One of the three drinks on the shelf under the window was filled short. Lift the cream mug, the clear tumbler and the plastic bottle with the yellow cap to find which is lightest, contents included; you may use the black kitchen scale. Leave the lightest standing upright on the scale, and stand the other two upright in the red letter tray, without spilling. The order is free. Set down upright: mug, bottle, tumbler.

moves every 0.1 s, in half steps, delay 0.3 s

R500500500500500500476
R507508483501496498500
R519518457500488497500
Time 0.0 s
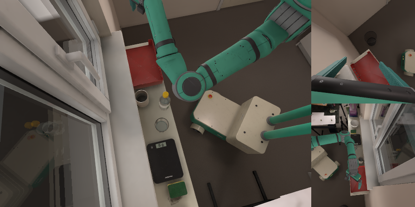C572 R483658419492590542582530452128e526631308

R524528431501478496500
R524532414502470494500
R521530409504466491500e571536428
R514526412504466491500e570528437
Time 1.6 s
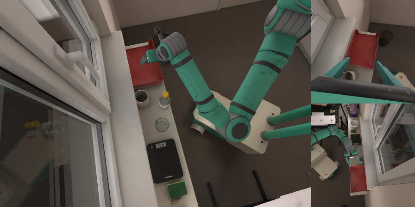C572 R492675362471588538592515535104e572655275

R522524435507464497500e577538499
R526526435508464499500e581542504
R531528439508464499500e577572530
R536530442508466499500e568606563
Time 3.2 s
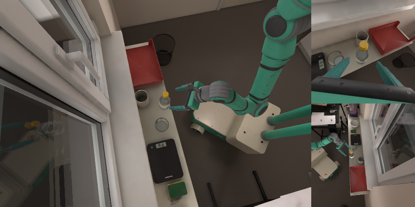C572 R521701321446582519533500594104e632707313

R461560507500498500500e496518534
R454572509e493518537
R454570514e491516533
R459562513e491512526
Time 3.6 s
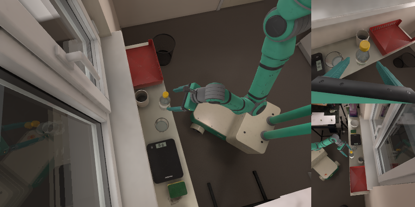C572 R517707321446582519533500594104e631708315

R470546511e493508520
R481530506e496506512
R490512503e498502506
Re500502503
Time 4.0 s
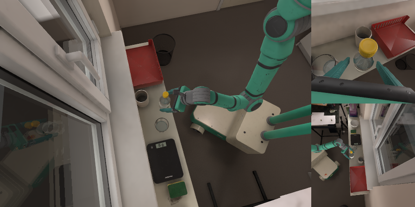C572 R508722324446582519533500595104e629711322

hold
R500500500500498500460
R500500500500498500460
R500500500500500500460
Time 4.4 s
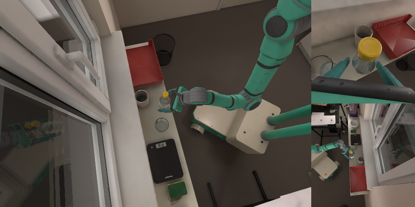C572 R506724325446582519532500595104e629712323

R499500502500500500460
R499500502500500500490
R499500502500500500490
R500500500500500500490
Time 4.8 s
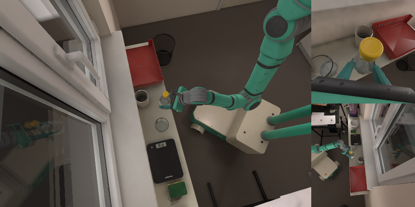C572 R506724325446582518532500595060e629712324

R500500500500500500490
hold
hold
hold
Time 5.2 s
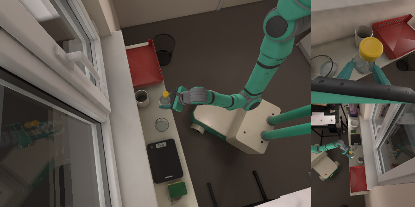C572 R506724325446582518531500595060e629712324

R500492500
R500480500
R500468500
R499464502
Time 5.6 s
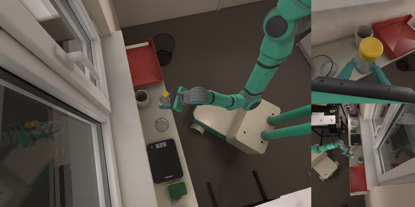C572 R506724325446582518531500595060e629712324

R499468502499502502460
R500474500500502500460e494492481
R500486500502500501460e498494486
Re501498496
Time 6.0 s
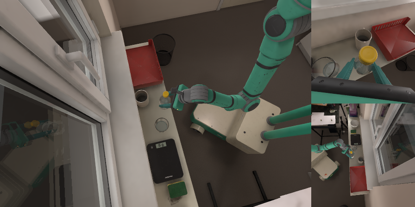C572 R506718325446582518532500595062e626711322

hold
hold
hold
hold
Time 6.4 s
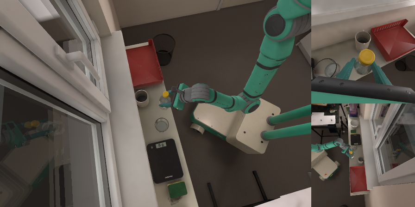C572 R506715325446582518532500595063e625710319

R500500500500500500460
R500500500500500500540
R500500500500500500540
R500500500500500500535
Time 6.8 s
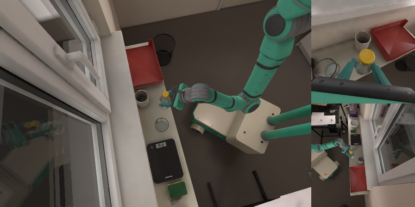C572 R506715325445582518532500595060e625710319

hold
hold
hold
R500502500
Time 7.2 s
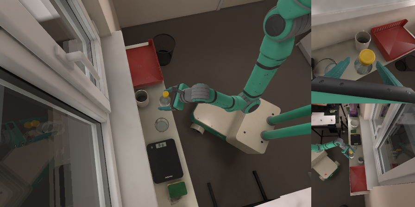C572 R506715325445582518532500595103e625710319

R503514500
R504528498
R506534499
R504530501
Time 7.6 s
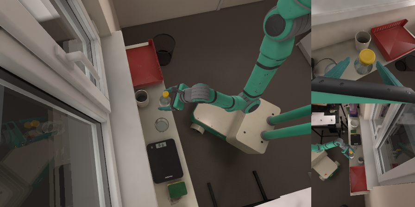C572 R506716325445582518532500595103e625710319

R502518501
hold
hold
R500498500498500499460
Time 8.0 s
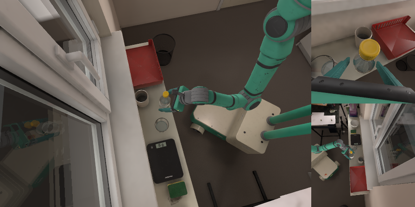C572 R507722325445582519532500595103e629712324

R500500500498500499460
R500500500500500500460
R500500500500500500460
R500500500500500500490
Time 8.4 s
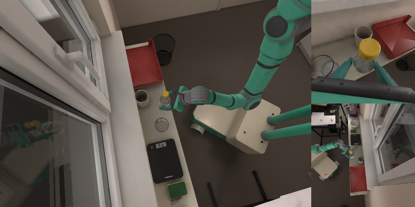C572 R507723325446582518532500595067e629712324

R500500500500500500490
R502500501500500500490
hold
hold
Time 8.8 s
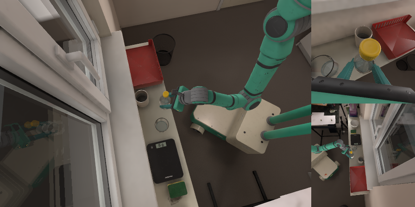C572 R507723325446582518532500595060e629712324

hold
hold
R500492500
R500482500
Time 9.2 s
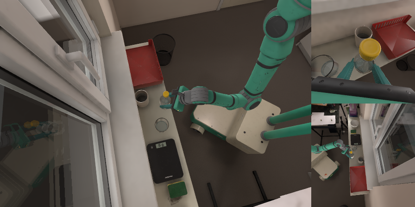C572 R507723325445582518532500595060e629712324

R500470500
R500464500
R500464500e486492478
R500470500e492492480
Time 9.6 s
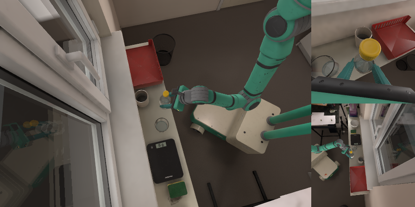C572 R507721325446582518532500595060e628712323

R500482500
hold
hold
R513490485500498500500
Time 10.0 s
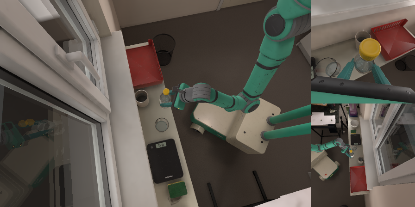C572 R507714325446582518532500595060e625711319

R528482468500496500500
R546480449500492500500e537494497
R561484435500488500500e548496502
R567486423500486500500e551496507
